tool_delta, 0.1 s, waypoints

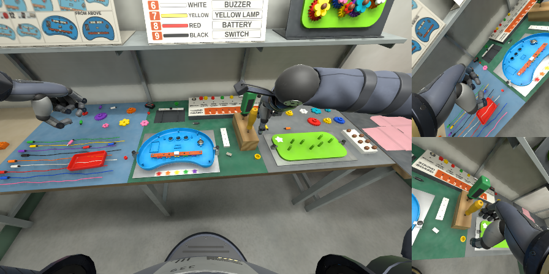R 189 333 358, 3 100 1, 25 -1 97, 62, tips 15 8 125, 21 86 126, 4 86 126, -13 86 121, -28 88 109. L -360 265 293, 0 100 0, -25 0 -97, 7, tips 17 -31 106, 18 -63 108, 7 -43 74, -10 -41 66, -22 -39 59. Base. Head 0 49. Camera 533, 0 75 66, 100 0 0

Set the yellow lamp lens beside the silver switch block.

R496483544502501512501t500500500i500501500m500500500r500499500 L500500500500500501501t500500500i500500501m500500499r500500500l500500499 B500500500 E500499
